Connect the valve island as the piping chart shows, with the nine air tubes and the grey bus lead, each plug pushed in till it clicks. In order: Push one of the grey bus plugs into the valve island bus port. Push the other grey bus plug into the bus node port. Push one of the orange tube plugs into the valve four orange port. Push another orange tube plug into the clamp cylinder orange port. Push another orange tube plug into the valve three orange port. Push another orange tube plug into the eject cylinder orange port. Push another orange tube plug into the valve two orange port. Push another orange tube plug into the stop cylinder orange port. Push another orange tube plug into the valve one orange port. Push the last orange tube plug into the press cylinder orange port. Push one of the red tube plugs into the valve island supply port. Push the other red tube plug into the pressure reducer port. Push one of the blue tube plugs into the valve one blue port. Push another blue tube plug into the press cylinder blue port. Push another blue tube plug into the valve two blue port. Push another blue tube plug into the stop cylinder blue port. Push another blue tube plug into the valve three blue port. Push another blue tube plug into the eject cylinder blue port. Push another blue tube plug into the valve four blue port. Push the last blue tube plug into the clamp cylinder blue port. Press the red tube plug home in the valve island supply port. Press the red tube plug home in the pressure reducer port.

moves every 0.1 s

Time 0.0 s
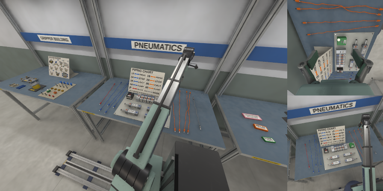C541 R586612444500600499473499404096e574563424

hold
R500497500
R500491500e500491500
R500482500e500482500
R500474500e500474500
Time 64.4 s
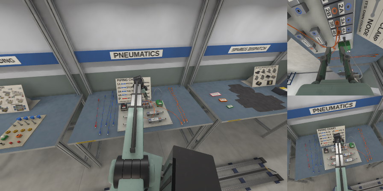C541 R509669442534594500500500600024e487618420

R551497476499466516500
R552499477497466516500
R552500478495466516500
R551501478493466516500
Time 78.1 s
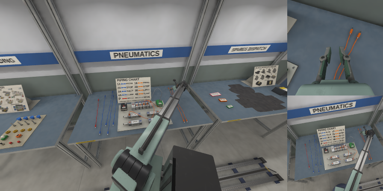C541 R591691508467572561588500547024e598646452

R510511538514532505500
R510512534514530504500
R508510528512525502500
R506508521509519501500
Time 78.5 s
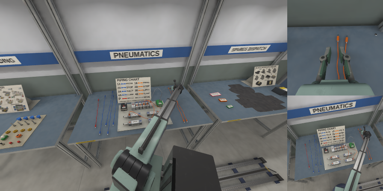C541 R595695520487560579599500516024e591656453

R503504515506512500500
hold
R500501502
hold
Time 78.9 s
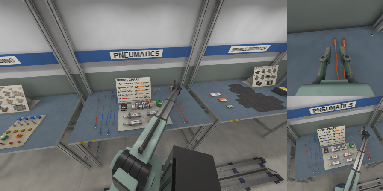C541 R595695523493557582600500508024e588659454

hold
R499510514499499499500
R498520528
R497528539499498500500
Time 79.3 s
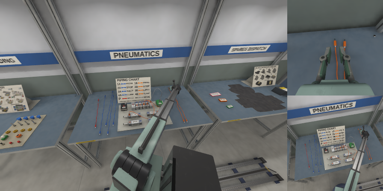C541 R595699528493558581600499509024e587661458

R496529539499498500500
R497524530500498500500
R497520520501499500500
R499514509
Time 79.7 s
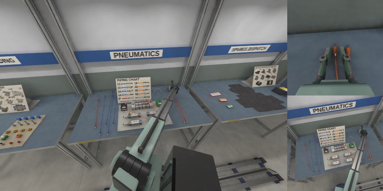C541 R594708538491558581599500511024e588669469

hold
hold
hold
R500503501500500500490
R500503501500500500490
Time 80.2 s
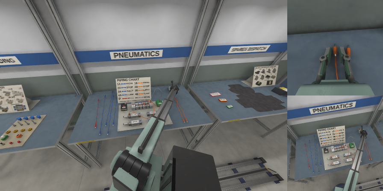C541 R594708538491557582599500511024e588671470

R500503501499500500490
R500503501499500500491
R500503501499500500493
R500503501500500500493
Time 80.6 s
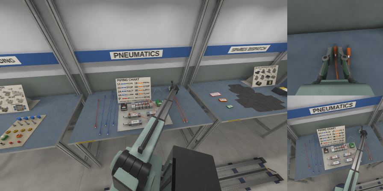C541 R594708538492557582599500511014e588671470

R500503501500500500493
R500503501500499500494
R500498500498499500495
R501488498495500499495
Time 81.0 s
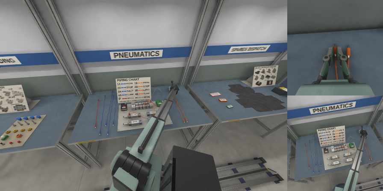C541 R594708538491557582599500511010e588671470

R499475489492499499500
R495464474489497498500
R489460457486494498500
R484460443484491497500
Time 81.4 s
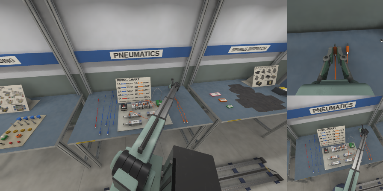C541 R592698531490567574599499514010e587657467

R480462435484490497500
R478466430484489497500
R477469429484488496500
R475471429485488496500
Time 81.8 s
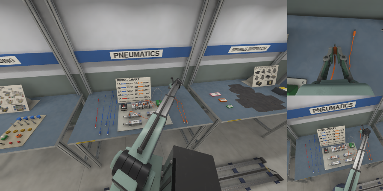C541 R585686508485579559596499526010e583639452

R473473429485487495500
R472474429485487495500
R472475429485487494500
R470475428485487494500
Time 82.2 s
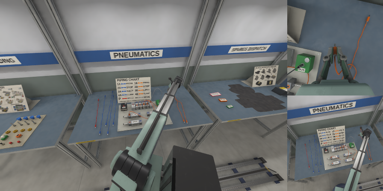C541 R576677484483589542591499540010e575626438

R467477428485487493500
R463479429485487492500
R459482433485486491500
R453484439485486490500
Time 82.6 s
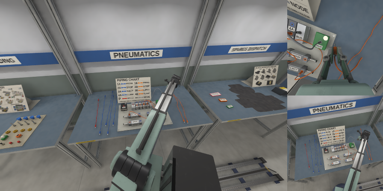C541 R566670462486596526585499552010e561616423

R446486447484485489500
R438489454483485487500
R432492464483485486500
R427496474484485485500
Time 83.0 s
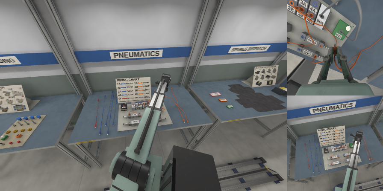C541 R544665442499600504573498568010e537611417

R424499484484485484500
R421502493485486484500
R421505501485487483500
R422509508486487482500
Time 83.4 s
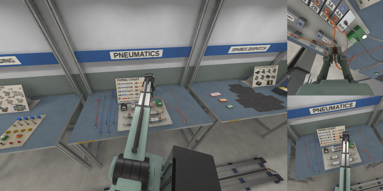C541 R518665438519597487560499580010e504612421

R426516514487487481500
R431526517488487480500
R443536516489488482500
R458545513492491486500
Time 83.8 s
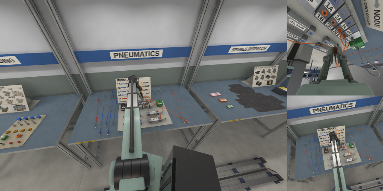C541 R494673443544587478547499588010e472624432

R475545508495494491500
R489537504
R497524501
R500512500
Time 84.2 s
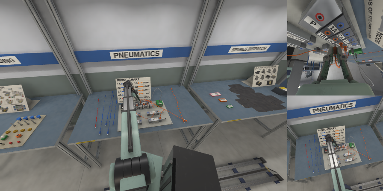C541 R487686445552582476542499591010e462638435

R500505500500500500500
R500501500
hold
hold
R501503500
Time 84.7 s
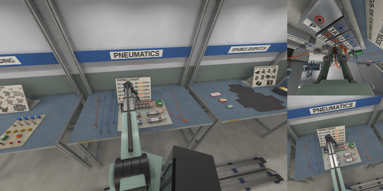C541 R487688445552582476542499591010e462639435

R502507501
R502510501
R501510501
R500508501
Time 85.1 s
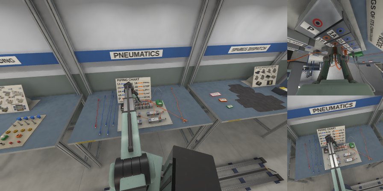C541 R488690446552582476542499591010e463641435

R500507500
R500505500
hold
hold
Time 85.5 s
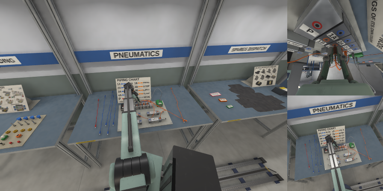C541 R488692446552582476542499591010e463642435

hold
hold
R500505500
R500509500
R500512500
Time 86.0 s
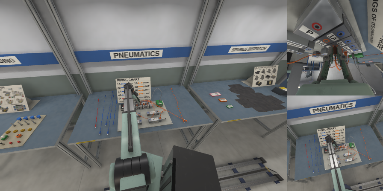C541 R488693446553582476542499591010e462643435

R500512500
R500511500
R500507500
R501503500
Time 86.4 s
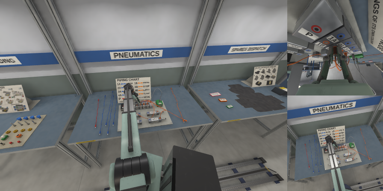C541 R488694446553581476542499591010e462645436

R501499500
hold
hold
hold
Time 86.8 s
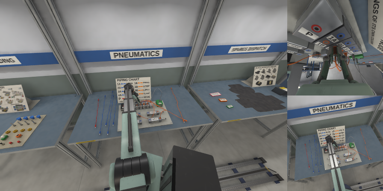C541 R488694446552582476542499591010e463644435

R500499500500500500515
R500499500500500500514
R500499500
hold
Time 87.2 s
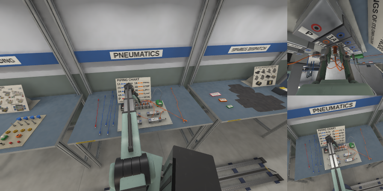C541 R488693446552582476542499591024e463644435

R497495502
R491485505
R484471508500498500500
R479458510501496502500
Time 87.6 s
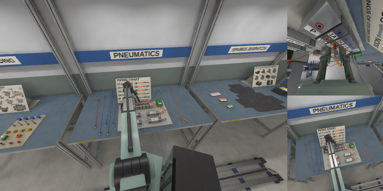C541 R485687447552582477541499591024e461640436

R488453506502489505500
R507458497503480509500
R527468489503473513500
R540476486503469515500
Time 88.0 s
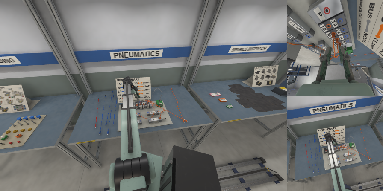C541 R486674447548587489523500597024e463625430

R545482486502468516500
R547487485501467516500
R547490484499467516500
R547493484497467516500
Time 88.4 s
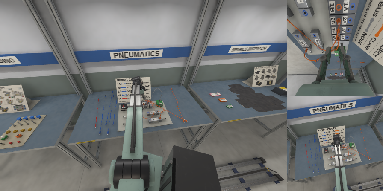C541 R503669441528596506480500598024e485617415

R548494484495467516500
R548496483494467515500
R549499482492468514500
R549501481491468513500
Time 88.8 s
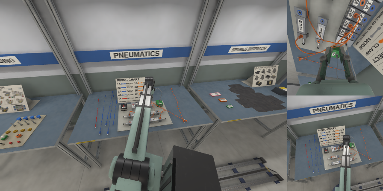C541 R520668435507600505444500583024e509613409

R550502482490468513500
R549503482488467512500
R549505483487467510500
R548508484486467509500
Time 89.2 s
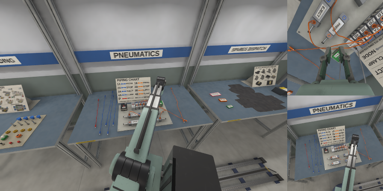C541 R537669429494599492417499556024e530614410

R548511485485467508500
R548514485484467506500
R547515485484468504500
R545517485484468503500
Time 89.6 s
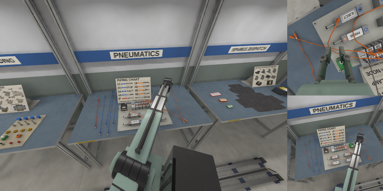C541 R552673424493596474403499525024e546619417

R545518485483468502500
R544519485483467500500
R544520485482467498500
R544520485483467496500
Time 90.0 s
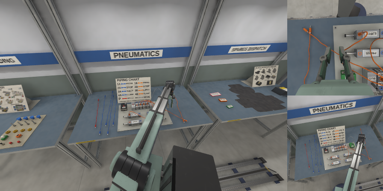C541 R569680418508588452402499482024e554628422

R542521486483468494500
R540521487484468492500
R539522487484468491500
R538522488484468489500
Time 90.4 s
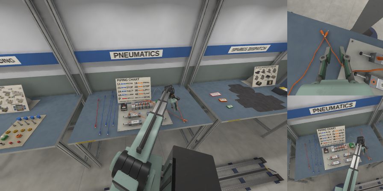C541 R582687414530577445413499451024e554640423

R536521489485469488500
R531520491487472488500
R525516494490476489500
R518512496493482491500
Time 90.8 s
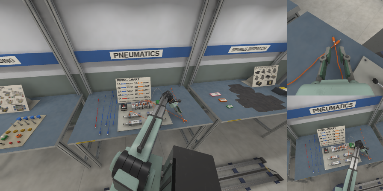C541 R594694411560561449436499423024e550654418

R511507498496488493500
hold
hold
R500500500
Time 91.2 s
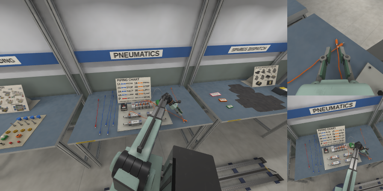C541 R596695410566557452442499419024e548658415

hold
hold
R505504495501495502500
R509508490502489503500
R514511485503484505500
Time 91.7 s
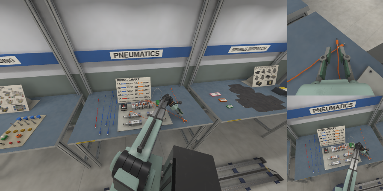C541 R598697408569559458448499415024e548658411

R515512483503482506500
R516513484503481506500
R517513484503481506500
R516514485502482505500
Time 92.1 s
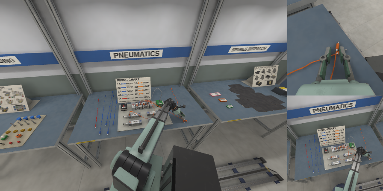C541 R603701403571565473465499406024e551659397

R515514487502484504500
R511515491501489503500
R508514494501494501500
R504510497500497500500
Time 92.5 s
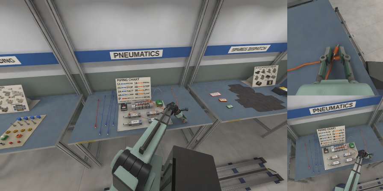C541 R608707400572568485480500402024e554661387

hold
hold
hold
R500500500500500500475
hold
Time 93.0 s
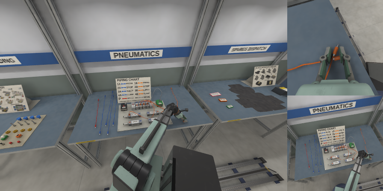C541 R608707399572568486481499402024e554662386

hold
hold
hold
hold
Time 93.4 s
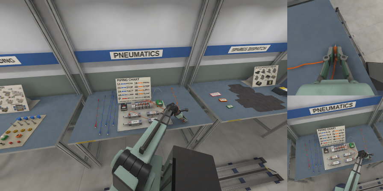C541 R608707399572568486481499402010e554662386

R500499500
R499490501501500503500
R496479501501501506500
R486464502502508510500
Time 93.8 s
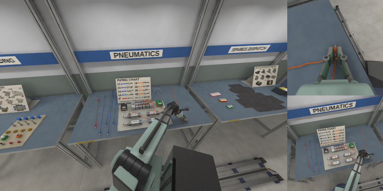C541 R607703400569571486480500402010e554659386

R473454502503515512500
R460449504505524514500
R452450504506530514500
R447454504506534514500
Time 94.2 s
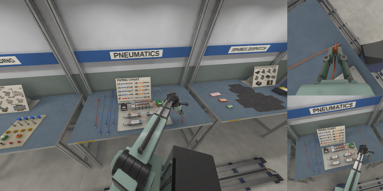C541 R594686401551582474454501411010e552640392

R445458504507535513500
R444462503508536511500
R443466502509536510500
R443471502510536509500
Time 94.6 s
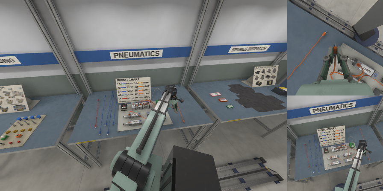C541 R575673402527590466422500438010e548624398

R441476503511536508500
R441481502512536507500
R439485501513536506500
R438488500514536505500
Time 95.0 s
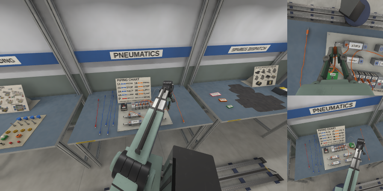C541 R554666402507596473403500475010e541615396

R437491499514536503500
R437493500514535501500
R436495501514535500500
R435496500515535499500
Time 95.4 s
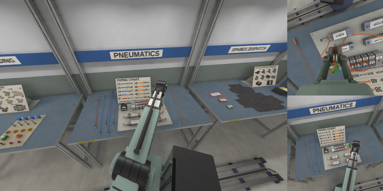C541 R532664402499599488401501516010e527611387

R435496499515536497500
R435498499514536495500
R435500499513536494500
R435502498513535493500
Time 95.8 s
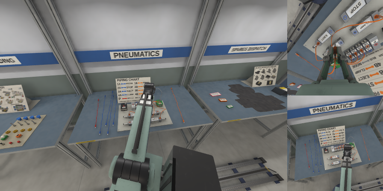C541 R510663402504600505417501556010e506610377

R435503496513534491500
R436505493512534489500
R436508491511534488500
R437512486510533486500
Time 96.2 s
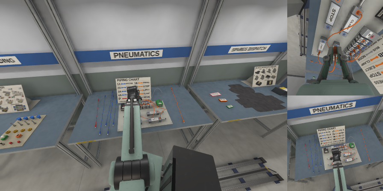C541 R487665400522597514446500584010e481613369

R439518480509532484500
R443528473508531481500
R449538470507529480500
R461546473505524482500
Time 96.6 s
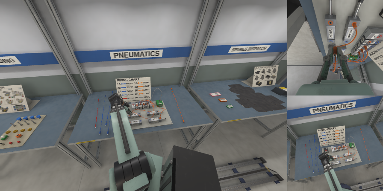C541 R468675391548587510479500598010e454624363

R474548480503517487500
R487541488502510493500
R495531494
R499517498
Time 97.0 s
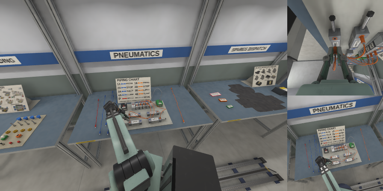C541 R463689387557582506491499600010e443638362

R500508500
hold
hold
hold
